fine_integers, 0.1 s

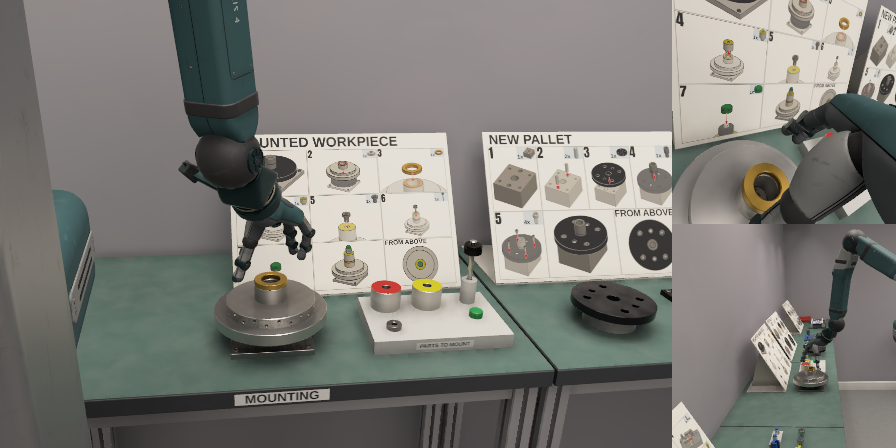R 459 -299 128, 23 11 -97, 53 -85 3, 96, tips 15 -13 123, 24 104 125, 7 106 125. Camera -328 -173 483, 90 -26 -35, -27 -96 3
45896,-29917,12778,-29517,-8537,-3918,9600,1506,-1269,12282,2378,10439,12478,675,10604,12508

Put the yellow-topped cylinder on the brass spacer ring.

45969,-31210,13267,-29626,-8437,-3823,7955,1506,431,12382,2379,9239,12478,675,9404,12508
